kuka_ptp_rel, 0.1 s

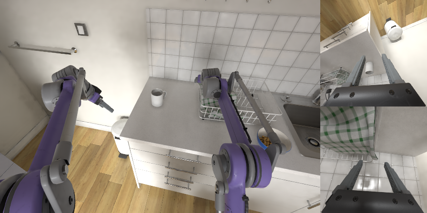R joints -9 48 88 -8 37 9, 842 -56 178, 76 5 -64, -7 100 0, 66. L joints 31 7 96 22 71 -55, 490 379 203, 40 -14 -91, 34 94 0, 50. Torso joints 332. Camera 37 18 707, 71 16 -69, 22 -98 0

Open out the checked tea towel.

R: PTP_REL {A1 0.03, A2 0.60, A3 -0.22, A4 0.05, A5 0.00, A6 -0.06}
